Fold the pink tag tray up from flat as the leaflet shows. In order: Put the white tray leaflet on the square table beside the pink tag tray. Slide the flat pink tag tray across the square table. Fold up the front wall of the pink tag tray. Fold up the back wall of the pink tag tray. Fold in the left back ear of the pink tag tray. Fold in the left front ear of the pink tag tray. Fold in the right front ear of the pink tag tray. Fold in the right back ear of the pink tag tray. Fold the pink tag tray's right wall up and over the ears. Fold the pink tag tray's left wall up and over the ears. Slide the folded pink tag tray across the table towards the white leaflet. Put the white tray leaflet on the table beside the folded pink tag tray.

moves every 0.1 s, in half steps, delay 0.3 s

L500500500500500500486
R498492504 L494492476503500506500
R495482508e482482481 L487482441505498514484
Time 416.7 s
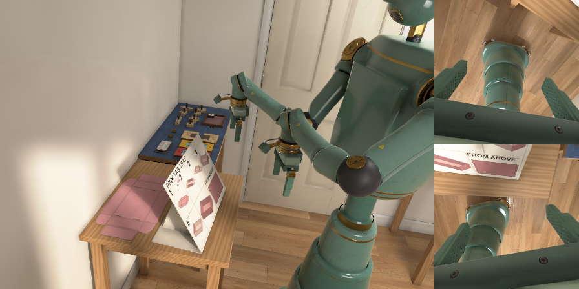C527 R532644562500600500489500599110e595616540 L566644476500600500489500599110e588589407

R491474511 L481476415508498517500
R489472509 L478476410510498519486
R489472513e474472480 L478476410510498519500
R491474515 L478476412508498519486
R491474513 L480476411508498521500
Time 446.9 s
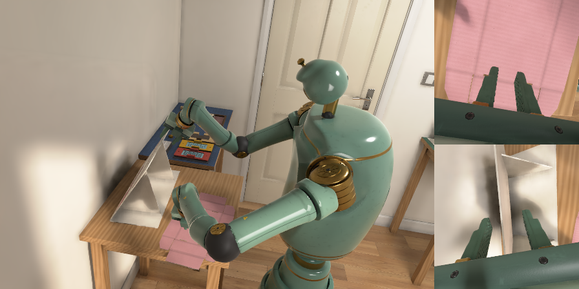C527 R466652553448578535585550516046e543660558 L496708488510593536597499475025e518641403

R553522489526436495500e548520574
R557532488529438492500e549514570
R560540489532440488500
R561546491534442488504
R562546490534442488500
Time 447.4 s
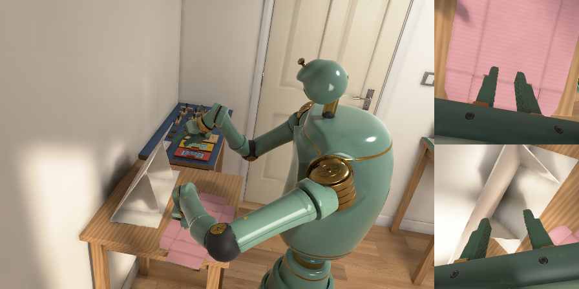C527 R479656551433573517560539570049e556667577 L496708488510593536597499475025e518640404

R564546488534440488500
R565550474530438489500
R567554461526438490500
R567554450523436492500
R568554441521434493505
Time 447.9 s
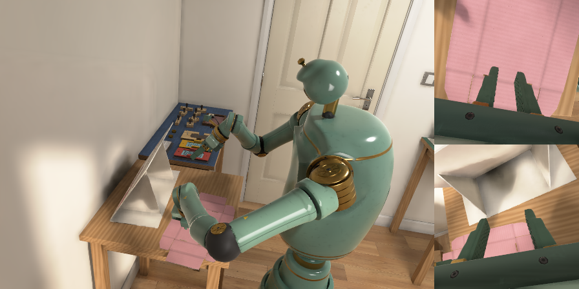C527 R495668548435576504515508599053e570668591 L496708488510593536597499475025e518640404

R571556438519434493500
R573556437519436493500
R573556437519434493500
R572556440519434493500
R574556439519434493500
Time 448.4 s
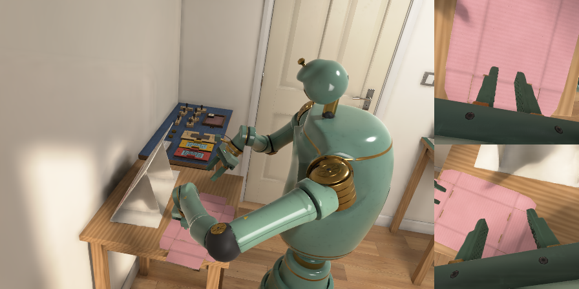C527 R513682533444581484458489590058e581670596 L496708488510593536597499475025e518640404

R574554439517436494505
R574554441517434494500
R568550448517438494500
R543532467511462496500
R517510488504486499505
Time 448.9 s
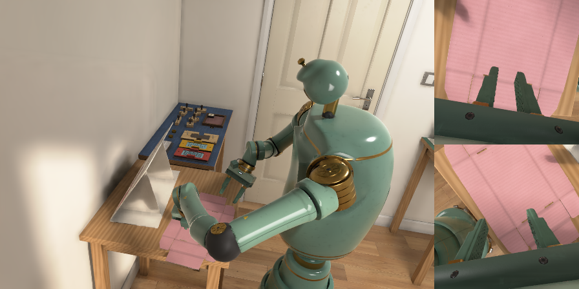C527 R532697517463588470414480547058e583672594 L496708488510593536597499475025e518640404

R504500499500498500505
R501498502500500500497
hold
R500500500
hold
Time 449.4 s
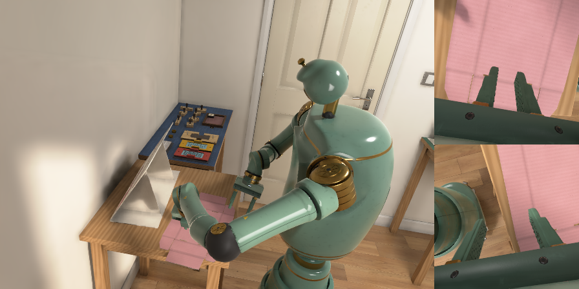C527 R540703511472591468405479524060e583673592 L496708488510593536597499475025e518640404

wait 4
R500500500
hold
hold
R503504501 L497518527
R506508500 L491536552
R509512501501500502500 L490544565
R511514500501500504500 L489542559
R512516498501500504500 L494536536501500502500
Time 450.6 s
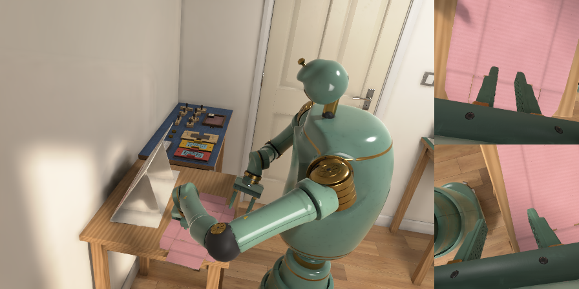C527 R540703511472591469405479524060e583674592 L495711492510593536597499475025e517643409

R513516495501500504500 L498528513
R514516497501500504500 L501522502
R514518497499500504500 L502518499
R512518498499500504500 L518512498
R512518498501500504500 L538512495
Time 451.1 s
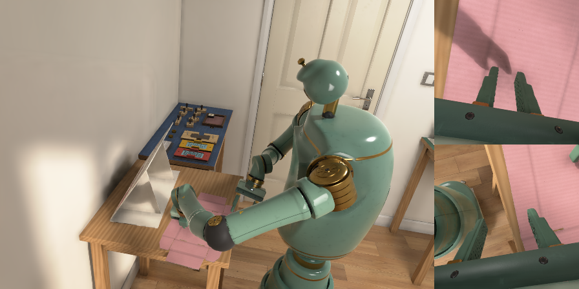C527 R543708511469590470406476524060e588675592 L493720502510593536597499475025e518648419

R510516498501500504500 L557512492
R512516498501500504500 L566514489
R510514498501500504500 L566514489
R506510500 L558512490
L538512493
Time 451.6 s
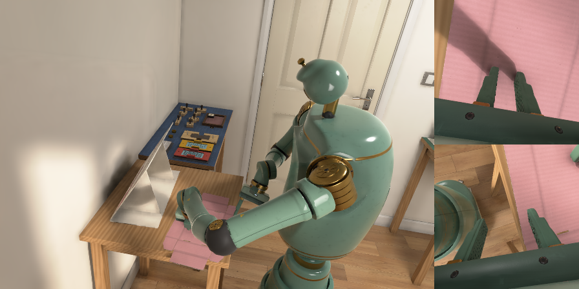C527 R546712510466589470407473524060e592676592 L500720501509593537597501476024e519649414

hold
hold
hold
R486520507503498514500
R472540512505496526500
